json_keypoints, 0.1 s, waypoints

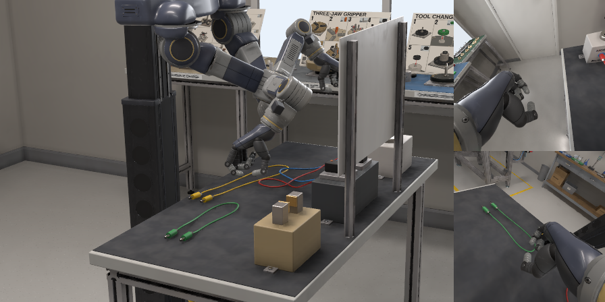R 336 -403 935, 7 -27 -96, -99 -16 -3, 10, tips 18 29 106, 17 65 108, 7 43 74, -10 41 66, -21 39 59. L 401 305 1002, 8 -25 -97, -95 -31 0, 10, tips 17 -29 107, 18 -65 108, 6 -43 74, -10 -40 66, -21 -39 59. Base. Camera 906 -2071 1519, -34 90 -28, 94 34 -3
{"right": {"points": [327.5, -370.9, 1050.2, 351.1, -400.6, 935.3, 321.1, -405.5, 934.4], "thumb": [17.8, 28.6, 106.5], "index": [17.5, 64.7, 108.0], "middle": [6.6, 43.3, 74.3], "ring": [-9.6, 40.7, 66.1], "little": [-21.1, 39.4, 59.4]}, "left": {"points": [391.0, 335.0, 1118.2, 386.3, 300.8, 1002.4, 414.9, 310.2, 1002.3], "thumb": [17.5, -29.0, 106.5], "index": [17.8, -65.0, 107.8], "middle": [6.5, -43.4, 73.8], "ring": [-9.6, -40.1, 65.8], "little": [-21.2, -39.3, 59.2]}, "base": [0.0, 0.0, 0.000]}

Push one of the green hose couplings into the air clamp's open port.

{"right": {"points": [308.3, -440.7, 1039.7, 326.1, -473.1, 924.5, 295.1, -473.7, 924.0], "thumb": [16.8, 28.6, 106.4], "index": [17.4, 64.5, 108.0], "middle": [6.6, 43.4, 74.4], "ring": [-9.7, 40.8, 66.3], "little": [-20.9, 39.4, 59.4]}, "left": {"points": [390.7, 335.3, 1118.3, 385.6, 301.2, 1002.3, 415.2, 311.0, 1002.3], "thumb": [16.7, -29.3, 106.3], "middle": [6.5, -43.6, 73.7], "ring": [-9.7, -40.1, 65.1], "little": [-21.3, -39.5, 58.6]}, "base": [0.1, 0.7, 0.000]}
